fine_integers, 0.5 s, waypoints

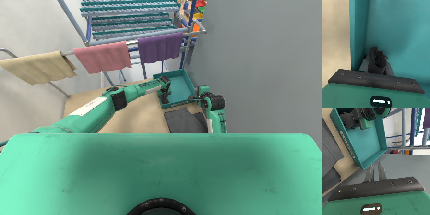R 535 -224 264, 78 12 -62, 61 9 79, 13. L 633 -24 32, 0 0 -100, 25 -97 0, 36. Base. Head 0 62. Camera 119 -1 830, 47 0 -88, 0 -100 0
53467,-22386,26351,15696,18248,8927,1294,63267,-2419,3178,-31114,-4027,26,3581,0,0,0,-8,10823

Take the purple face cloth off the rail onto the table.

53476,-22416,26342,15691,18249,8920,1294,63660,-3657,3300,-31111,-4030,23,5781,11,3,-1,-21,10820
